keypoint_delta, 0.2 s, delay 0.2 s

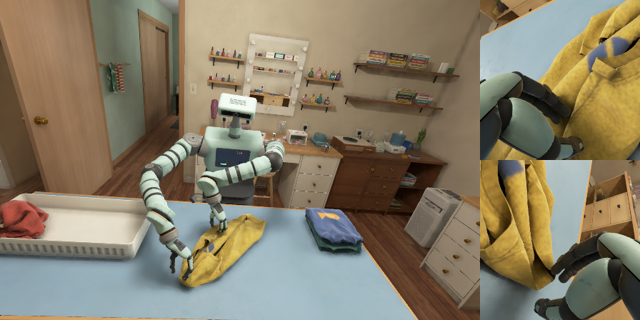R -130 663 510, -9 94 -32, 96 0 -27, 32, tips 13 17 104, 18 62 105, 3 61 105. L -29 648 721, -11 99 8, -79 -14 60, 26, tips 13 -20 104, 18 -59 105, 3 -59 105. Base. Camera 1514, 5 41 91, 99 -11 0

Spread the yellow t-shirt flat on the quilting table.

R500533502496499499504499497t500500500i500500500m500500500 L501529502495500502502501497t500500500i500500500m500500500 B500500500
